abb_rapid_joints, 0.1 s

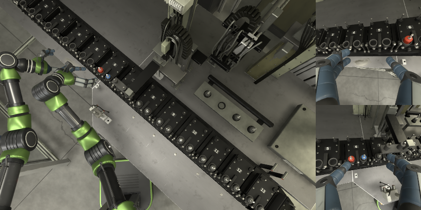R joints -31 47 77 152 85 -35, 722 -4 1199, 30 -64 -71, -76 -61 23, 84, tips 0 -51 146, 12 50 147, -12 50 146. L joints 6 57 51 47 -106 31, 836 167 1157, 59 -36 -72, -70 -67 -24, 84, tips 0 51 145, 12 -50 147, -12 -50 147. Torso joints 704. Camera 369 -331 2085, 20 -1 -98, -7 -100 -1
T_ROB_R: MoveAbsJ [-31.5,46.7,77.0,152.4,84.9,-35.3], vmax, fine, tool0;
T_ROB_R: g_MoveTo 84.3;
T_ROB_R: Set_thumb [0.0,-51.1,145.8];
T_ROB_R: Set_index [11.5,50.3,146.8];
T_ROB_R: Set_middle [-11.5,50.2,146.3];
T_ROB_L: MoveAbsJ [6.3,56.6,50.8,47.2,-106.3,31.0], vmax, fine, tool0;
T_ROB_L: g_MoveTo 84.2;
T_ROB_L: Set_thumb [0.0,51.3,145.5];
T_ROB_L: Set_index [11.5,-50.0,146.6];
T_ROB_L: Set_middle [-11.5,-50.0,146.8];
Set_torso [704.1];

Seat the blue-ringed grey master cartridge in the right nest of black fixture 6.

Stop;
